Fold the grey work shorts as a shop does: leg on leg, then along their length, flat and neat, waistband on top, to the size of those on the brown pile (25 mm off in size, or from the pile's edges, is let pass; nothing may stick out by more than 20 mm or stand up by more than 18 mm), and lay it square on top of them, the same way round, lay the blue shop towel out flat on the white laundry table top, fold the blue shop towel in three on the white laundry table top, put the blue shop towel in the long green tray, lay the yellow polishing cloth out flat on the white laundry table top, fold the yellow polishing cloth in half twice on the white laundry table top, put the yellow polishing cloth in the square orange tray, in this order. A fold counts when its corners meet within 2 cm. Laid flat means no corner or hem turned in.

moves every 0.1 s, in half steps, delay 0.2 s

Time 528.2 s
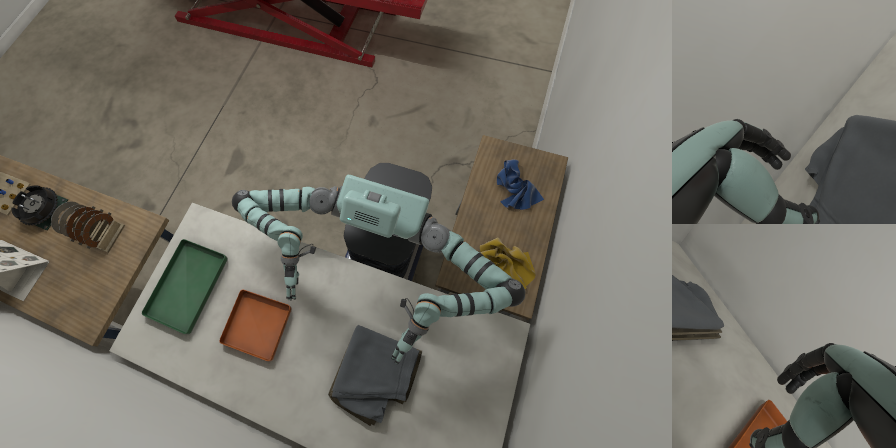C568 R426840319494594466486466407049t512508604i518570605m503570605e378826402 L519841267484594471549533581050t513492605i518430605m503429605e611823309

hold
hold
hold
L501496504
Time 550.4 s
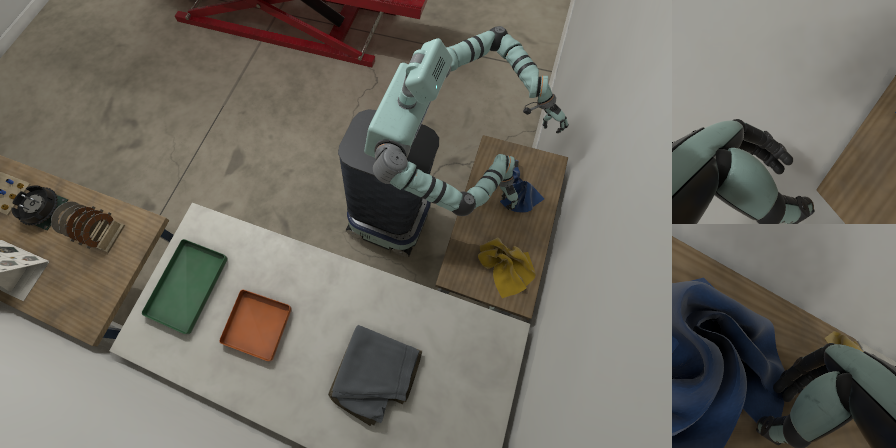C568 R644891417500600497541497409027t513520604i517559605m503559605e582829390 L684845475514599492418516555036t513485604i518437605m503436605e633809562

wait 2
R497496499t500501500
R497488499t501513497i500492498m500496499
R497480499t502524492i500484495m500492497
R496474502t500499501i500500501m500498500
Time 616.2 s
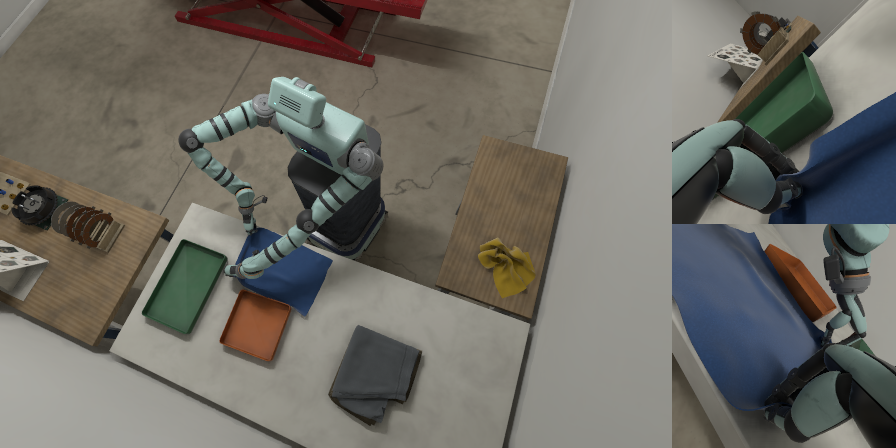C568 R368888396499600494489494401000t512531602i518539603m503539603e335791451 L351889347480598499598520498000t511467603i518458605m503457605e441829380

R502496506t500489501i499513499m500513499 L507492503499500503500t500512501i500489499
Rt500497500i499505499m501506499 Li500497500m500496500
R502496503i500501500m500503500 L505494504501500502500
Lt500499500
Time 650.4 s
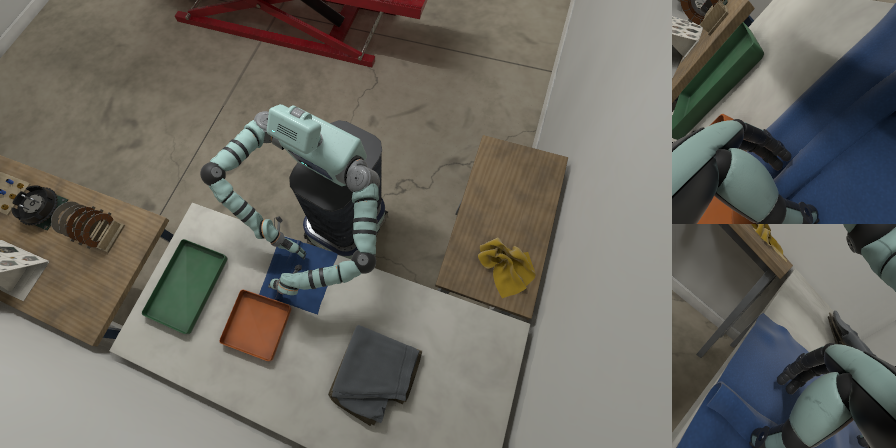C568 R418889367511599492584486447048t513509604i518570605m503570605e355802421 L407889330514599496597485482048t513491605i518431606m504431605e492835342

R523498492 L529496490
R524498494 L528494491
R526494492 L526492492
R526492492 L529494493
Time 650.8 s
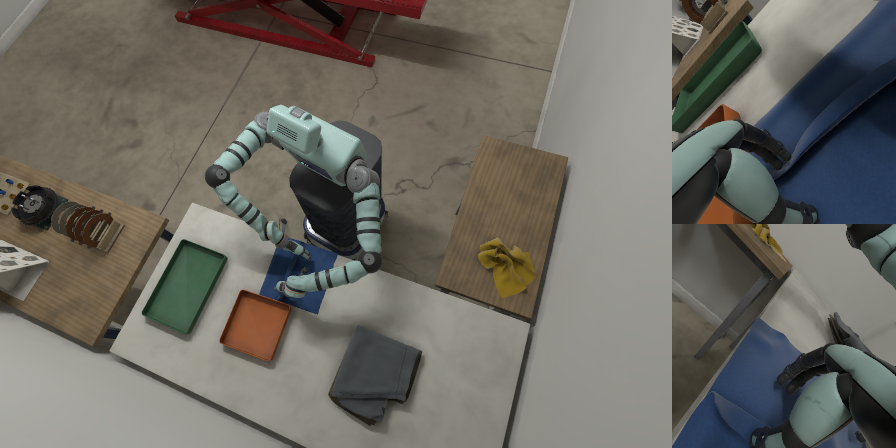C568 R423889365511599492584486447048t513509604i518570605m503570605e360802418 L413889327514599496597485481048t513491605i518431606m504431605e498834341

R524490494 L530494495
R523476492 L527478494
R523462492 L524464494
R519462497 L520462494
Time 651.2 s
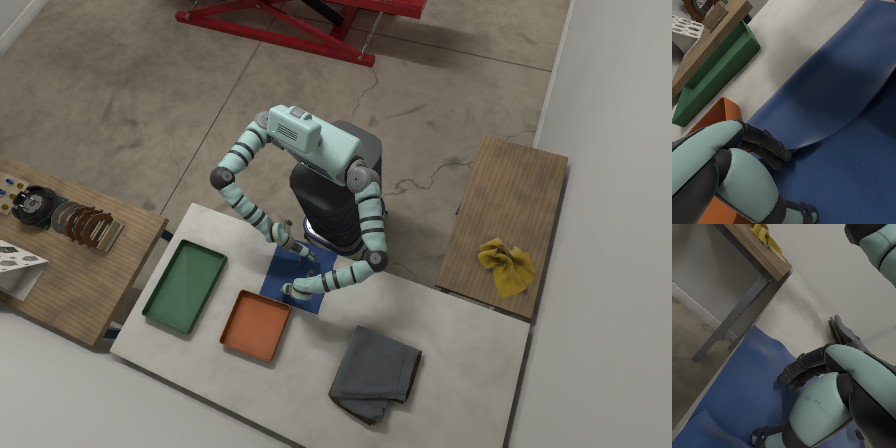C568 R429888362511599492584486447048t513509604i518570605m503570605e365802416 L420888325514599496597485482048t513491605i518431606m504431605e504833342

R513468498 L514468496
R507482500 L507480500
R501492502 L501492502
hold
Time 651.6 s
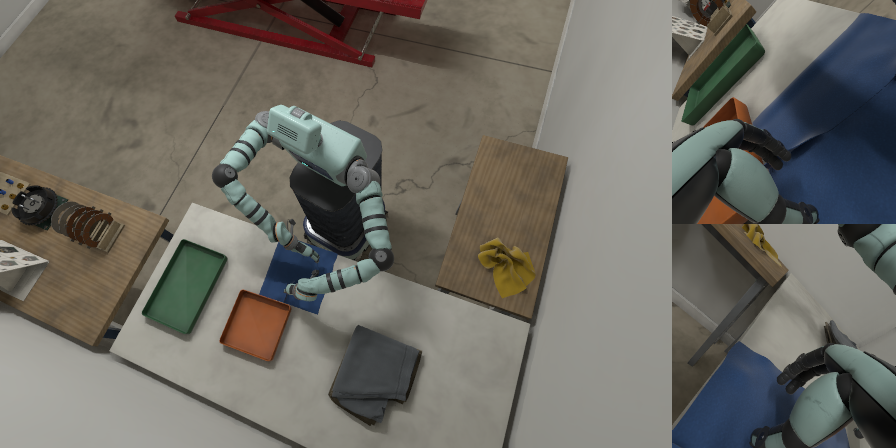C568 R433881361511599492584486447048t513509604i518570605m503570605e369796415 L424881323514599496597485481048t513491605i518431606m504431605e508829342

hold
L481498500
L461498499
L451500501
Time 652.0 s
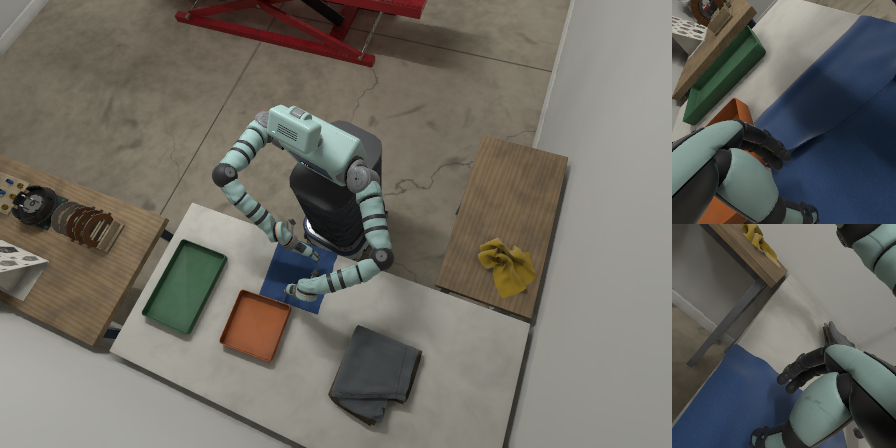C568 R434880360511599492584486447048t513509604i518570605m503570605e369796415 L425880323514599496597485481048t513491605i518431606m504431605e508829342

L447500503
L457502504
L472506504
L483514504498500501500
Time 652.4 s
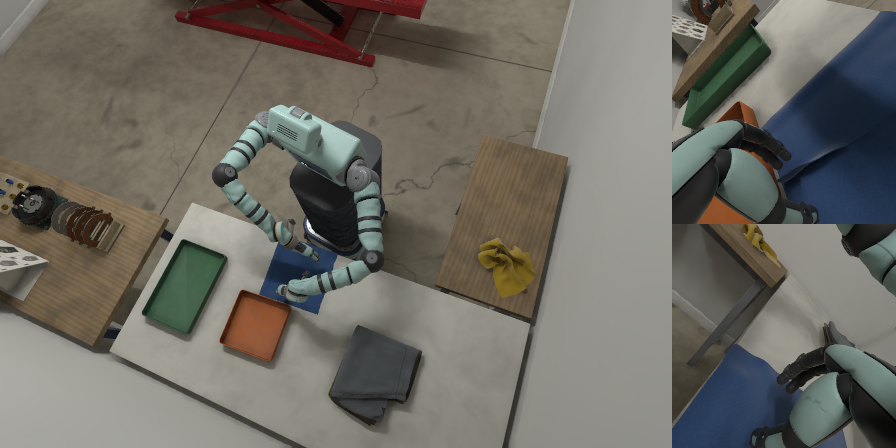C568 R433880360511599492584486447048t513509604i518570605m503570605e369796415 L415881323515599496597485481048t513491605i518431606m504431605e498831341

L489522502
L497522502
L499514503
L509508499
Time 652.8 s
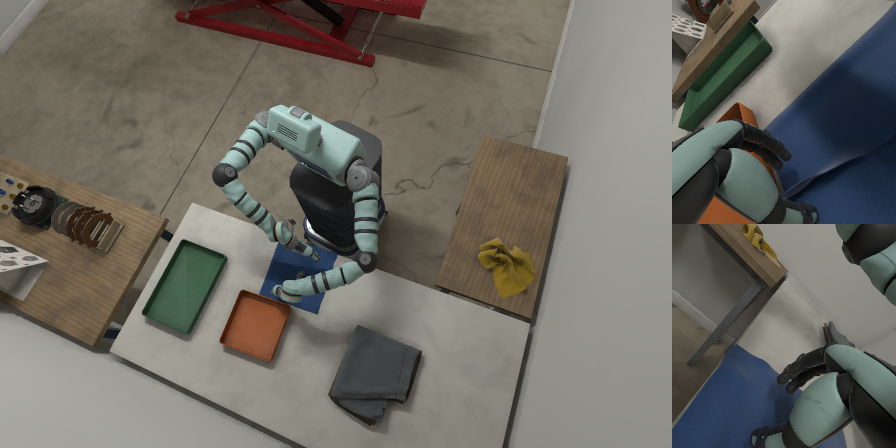C568 R434880360511599492584486447048t513509604i518570605m503570605e369796415 L410885323514599496597485481048t513491605i518431606m504431605e493833341

L520504494
L526502492
L529502493
L527500494
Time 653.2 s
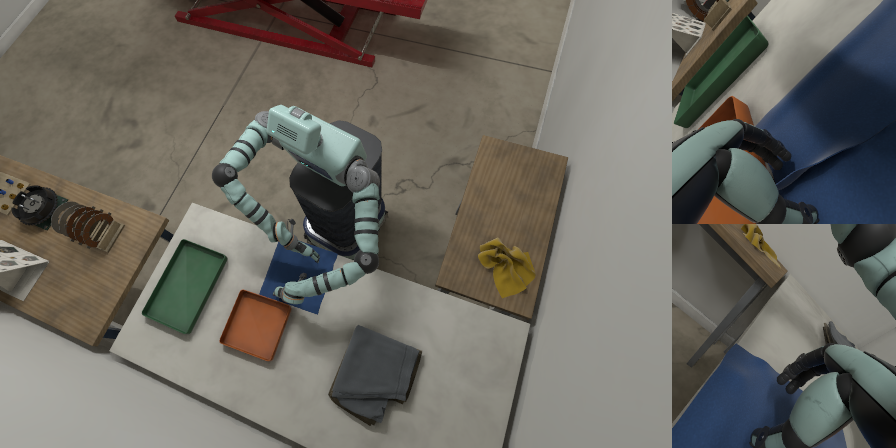C568 R434880360511599492584486447048t513509604i518570605m503570605e369796415 L412888322514599496597485481048t513491605i518431606m504431605e495835342

Re490514499 L523498495
L513496498e504496499
Re481524500
Re474534500
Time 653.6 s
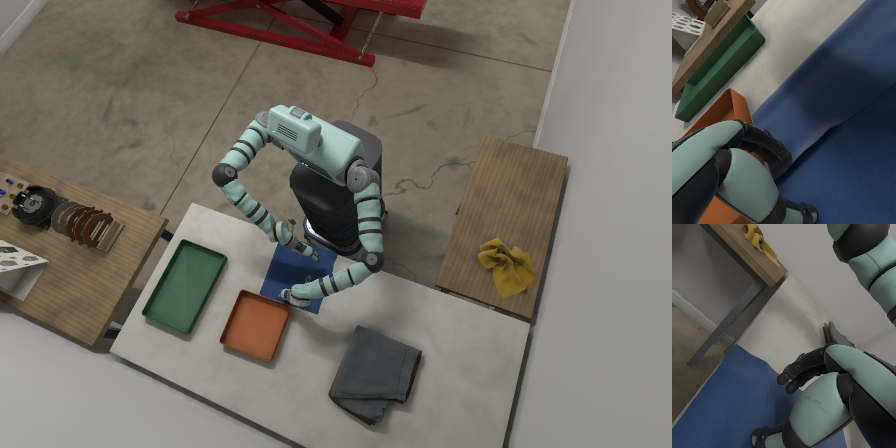C568 R434880360511599492584486447048t513509604i518570605m503570605e369797416 L418889320514599496597485481048t513491605i518431606m504431605e500835342

R501498504e471542503
Re467550505
Re463564505 L499496503
Re461580506
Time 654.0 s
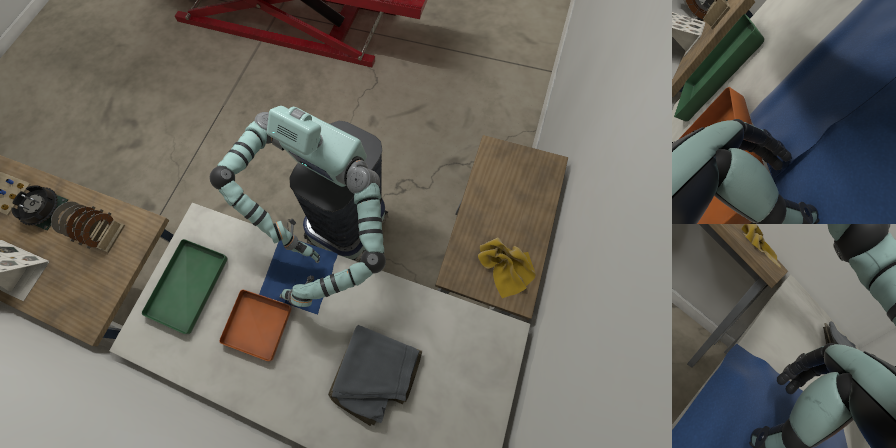C568 R434880360511599492584486447048t513509604i518570605m503570605e364802416 L418889320514599496597485481048t513491605i518431606m504431605e500834342

Re464590511
Re473598513
Re483602514
Re494606516
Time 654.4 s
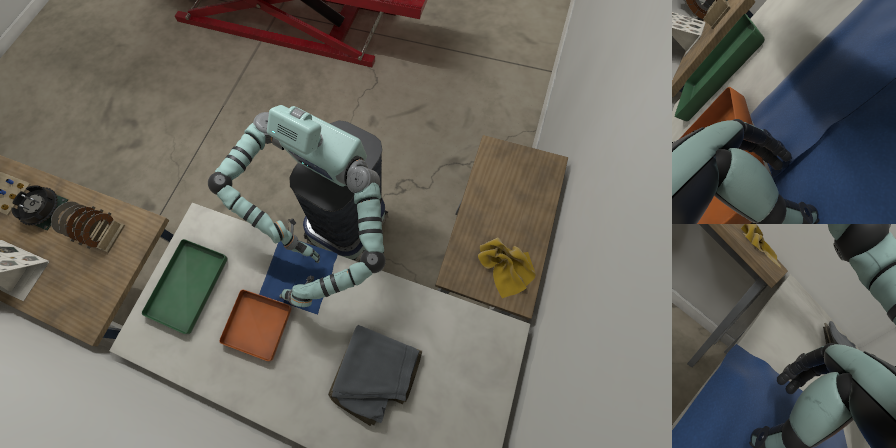C568 R434880360511599492584486447048t513509604i518570605m503570605e356817418 L418889319514599496597485481048t513491605i518431606m504431605e500834342

Re505604518
Re518602520
Re529598519
R501498502e529572515 L507496500
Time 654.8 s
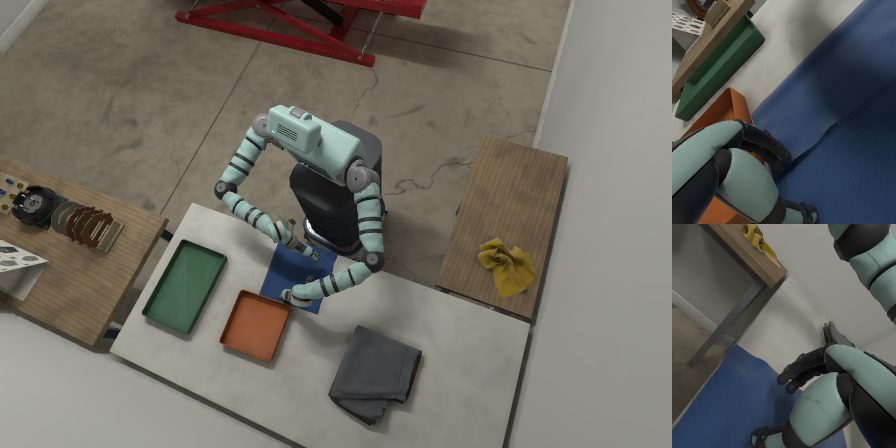C568 R434880361511599492584486447048t513509604i518570605m503570605e354839422 L418889320514599496597485481048t513491605i518431606m504431605e500834342

L518498495
R511496502501500504500 L527488494
R527492501504500507500 L532470501
R542490501505500508500 L536460500501500502500
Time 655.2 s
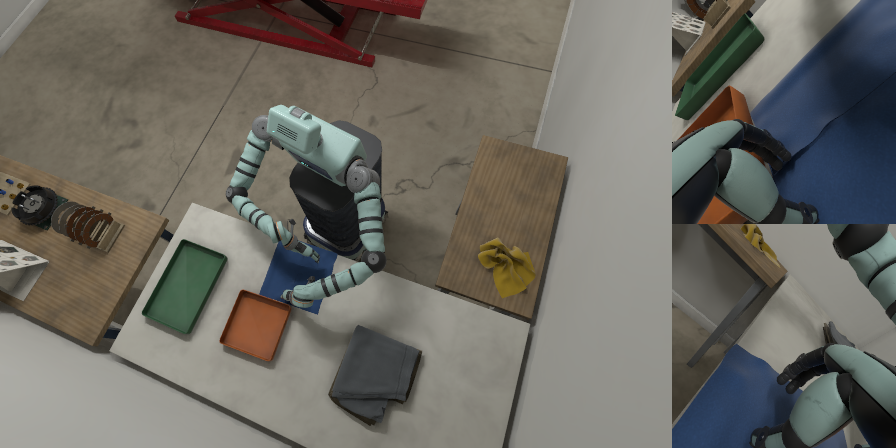C568 R434880360512599492584486447048t513509604i518570605m503570605e359854425 L420889319514599496597485481048t513491605i518431606m504431605e501834342

R551492505504500509500 L540462495502500506500
R555494507504500509500 L546470489503500512500
R555492507505500508500 L555476481504500521500
R546492508505500508500 L553484479504500521500
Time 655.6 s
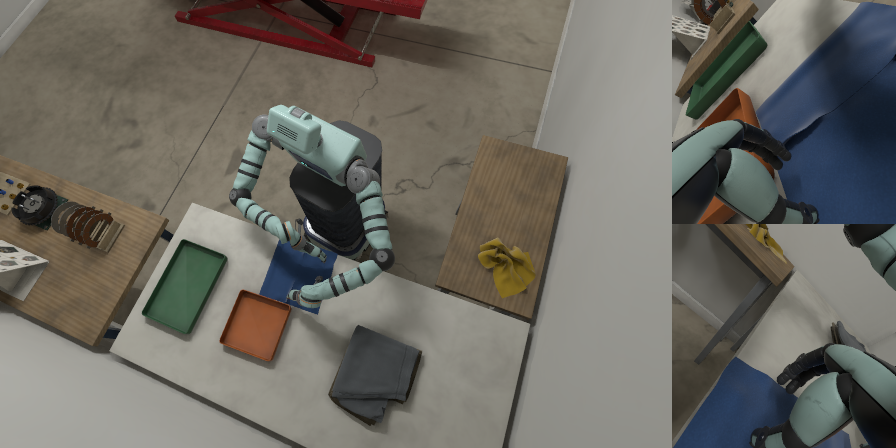C568 R442879360505600496584493446048t513509604i518570605m503570605e366850419 L428882317512599496597488481048t513491605i518431606m504431605e510830343

R535494506503500508500 L542492480504500517500
R520496506 L525496486502500511500
hold
R499496503500500500500
